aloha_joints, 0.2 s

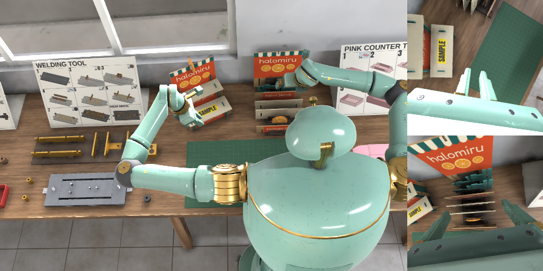R joints 92 18 -82 98 -151 102 43, 548 -5 210, 44 13 -89, 11 -99 -9, 110. L joints 46 78 -35 112 -109 96 -77, 426 351 182, 11 -40 -91, -97 -25 0, 20. Torso joints 312. Base. Camera -429 197 1507, 51 9 -86, 1 -100 -10
[0.796, 1.368, -0.604, 1.955, -1.896, 1.671, -1.335, 0.18, 1.609, 0.307, -1.432, 1.708, -2.631, 1.773, 0.742, 1.00, 0.312, 0.000, 0.000, 0.000]

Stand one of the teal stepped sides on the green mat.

[0.794, 1.368, -0.604, 1.954, -1.895, 1.669, -1.335, 0.18, 1.658, 0.206, -1.601, 1.531, -2.620, 1.676, 0.868, 0.97, 0.313, 0.000, 0.000, 0.000]
